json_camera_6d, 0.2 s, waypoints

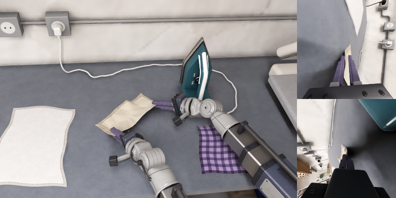R 29 19 1149, -74 -6 66, 29 87 41, 2. L -116 117 1040, -53 -23 82, -29 -86 -42, 11. Camera 1706, 6 -69 -73
{"right": {"position": [0.029, 0.019, 1.149], "rotation": [0.600, -0.497, 0.627, 0.292, 0.865, 0.407], "gripper": 0.002}, "left": {"position": [-0.116, 0.117, 1.040], "rotation": [-0.801, 0.456, -0.388, -0.285, -0.861, -0.421], "gripper": 0.011}}

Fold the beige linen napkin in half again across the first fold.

{"right": {"position": [0.028, 0.020, 1.149], "rotation": [0.600, -0.497, 0.627, 0.294, 0.866, 0.405], "gripper": 0.000}, "left": {"position": [-0.120, 0.120, 1.034], "rotation": [-0.817, 0.437, -0.376, -0.270, -0.866, -0.420], "gripper": 0.017}}
